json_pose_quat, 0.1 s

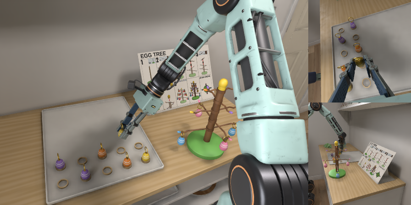R 515 71 868, 2 59 -81, 100 -5 0, 28. Base. Camera -60 279 1424, 72 -41 -57, -45 -89 7
{"arm": {"position": [0.515, 0.071, 0.868], "rotation": [0.216, -0.688, -0.656, -0.224], "gripper": 0.028}, "base": [0.000, 0.000, 0.000]}

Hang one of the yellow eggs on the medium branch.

{"arm": {"position": [0.520, 0.047, 0.915], "rotation": [0.219, -0.687, -0.656, -0.223], "gripper": 0.017}}
